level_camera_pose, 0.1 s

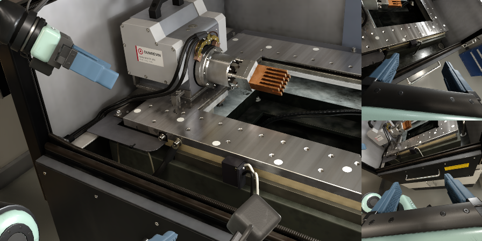R -4 368 316, 18 56 81, 87 29 -40, 94. L -165 368 756, 78 63 5, 28 -27 -92, 94. Camera 1546, -5 53 85, 100 10 0
R499592329518556581587529460094 L459592439578563505528473408094

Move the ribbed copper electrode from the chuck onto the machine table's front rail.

R500592329
